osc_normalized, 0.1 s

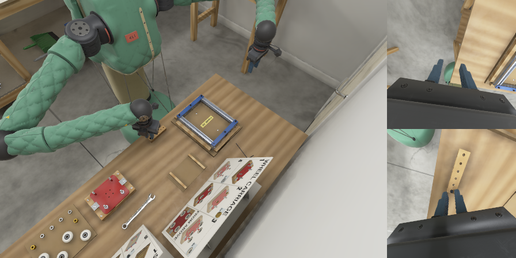R 550 -317 50, 0 0 -100, 87 49 0, 16. L 692 270 152, -1 0 -100, -1 -100 0, 40. Base. Camera 1018 -549 974, -32 37 -87, 74 67 2

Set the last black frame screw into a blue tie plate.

[-0.001, 0.000, -0.008, 0.000, 0.000, 0.000, 0.71, 0.000, 0.000, 0.000, 0.000, 0.000, 0.000, 0.28, 0.000, 0.000, -0.001]
